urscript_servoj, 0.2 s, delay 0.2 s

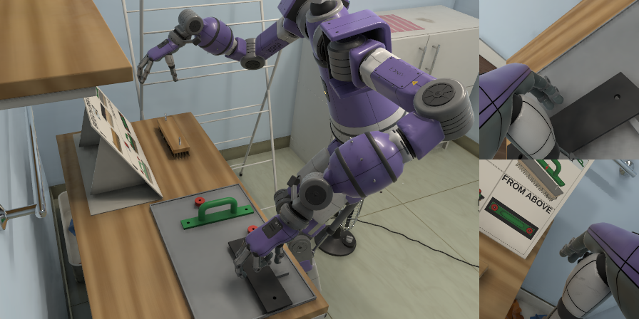R joints 54 36 -11 110 40 -83 8, 556 -234 137, 10 2 -99, 96 27 10, 96, tips 15 -12 123, 21 106 124, 4 106 125, -13 107 122. L joints 99 110 -109 111 52 -22 43, 323 530 39, 0 0 -100, -96 -28 0, 74, tips 15 -2 125, 24 -91 126, 6 -91 125, -10 -40 66. Torso joints 424. Base. Camera 484 1176 791, -13 -81 -58, -99 13 4
servoj([0.9397, 0.6200, -0.1996, 1.9282, 0.6968, -1.4469, 0.1429]) # right
rq_move(0) # right
set_thumb([0.015, -0.012, 0.123]) # right
set_index([0.021, 0.106, 0.124]) # right
set_middle([0.004, 0.106, 0.125]) # right
set_ring([-0.013, 0.107, 0.122]) # right
servoj([1.7271, 1.9273, -1.9009, 1.9385, 0.9087, -0.3785, 0.7522]) # left
rq_move(59) # left
set_thumb([0.015, -0.002, 0.125]) # left
set_index([0.024, -0.091, 0.126]) # left
set_middle([0.006, -0.091, 0.125]) # left
set_ring([-0.010, -0.040, 0.066]) # left
set_torso([0.424])
set_base([0.000, 0.000, 0.0000])

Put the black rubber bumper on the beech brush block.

servoj([1.7652, 1.8905, -1.9827, 1.8983, 0.8188, -0.3442, 0.8333]) # left
set_thumb([0.015, -0.003, 0.125]) # left
set_middle([0.006, -0.090, 0.125]) # left
set_base([0.000, 0.000, 0.0001])
